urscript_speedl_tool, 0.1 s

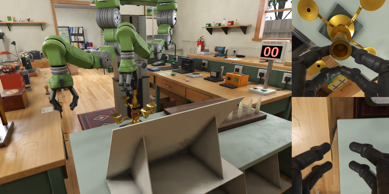R -357 292 722, 0 100 0, 89 0 45, 29, tips 18 -23 147, 18 22 147, -18 22 147, -18 -22 147. L -83 248 800, 0 100 0, -34 0 -94, 19, tips 19 17 145, 18 -18 145, -18 -4 140, -18 5 141. Base. Camera 1321, -1 33 94, 100 2 0

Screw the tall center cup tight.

speedl(in_tool([0.000, 0.000, 0.000, 0.00, 0.00, 0.00]), a=5) # right
rq_move(195) # right
set_thumb([0.000, 0.000, 0.000]) # right
set_index([0.000, 0.000, 0.000]) # right
set_middle([0.000, 0.000, 0.000]) # right
set_ring([0.000, 0.000, 0.000]) # right
speedl(in_tool([0.007, -0.036, -0.001, -0.01, 0.01, 1.87]), a=5) # left
rq_move(246) # left
set_thumb([0.000, 0.000, 0.000]) # left
set_index([0.000, 0.000, 0.000]) # left
set_middle([0.000, 0.000, 0.000]) # left
set_ring([0.000, 0.000, 0.000]) # left
set_base([0.000, 0.000, 0.00])
